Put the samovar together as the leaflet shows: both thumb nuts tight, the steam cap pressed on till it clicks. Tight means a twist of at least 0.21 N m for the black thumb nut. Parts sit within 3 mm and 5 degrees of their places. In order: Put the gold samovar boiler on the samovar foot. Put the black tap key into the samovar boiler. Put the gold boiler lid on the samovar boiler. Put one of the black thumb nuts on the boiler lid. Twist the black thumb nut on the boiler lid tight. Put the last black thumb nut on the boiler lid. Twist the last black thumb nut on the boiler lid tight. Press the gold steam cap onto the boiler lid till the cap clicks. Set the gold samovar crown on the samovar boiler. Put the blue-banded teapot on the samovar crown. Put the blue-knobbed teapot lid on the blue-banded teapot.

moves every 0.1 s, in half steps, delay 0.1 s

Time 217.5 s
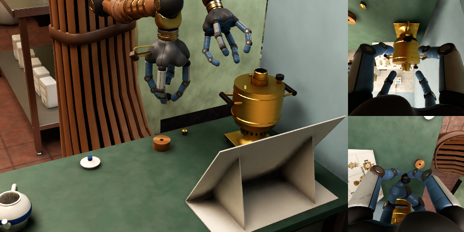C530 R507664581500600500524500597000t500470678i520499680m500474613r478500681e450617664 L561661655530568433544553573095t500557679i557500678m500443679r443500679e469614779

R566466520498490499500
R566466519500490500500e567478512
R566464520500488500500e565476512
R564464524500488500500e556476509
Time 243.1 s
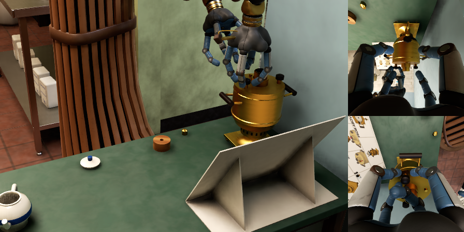C530 R567660602500600500532500595000t500469679i530500679m500474613r470500679e492597674 L561661655530568433544553573095t500557679i557500678m500443679r443500679e468614779

R496500500502442501500
R497498501501480498500
hold
hold
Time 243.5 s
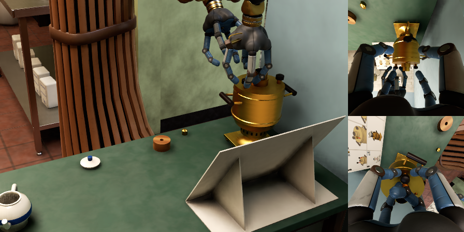C530 R567660602500600500496500600000t500469679i530500679m500474613r470500679e489599671 L561661655530568433544553573095t500557679i557500678m500443679r443500679e468613779

Ri496500500r504500500
hold
Ri496500500r504500500
Ri496500500r504500500
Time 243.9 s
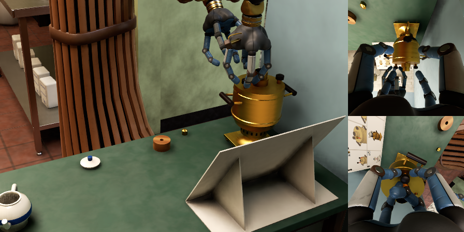C530 R567660602500600500497500600000t500469679i527500679m500474613r473500679e489599671 L561661655530568433544553573095t500557679i557500678m500443679r443500679e468613779

Ri496500500r504500500
Ri496500500r504500500
Ri496500500r504500500
Ri496500500r504499500
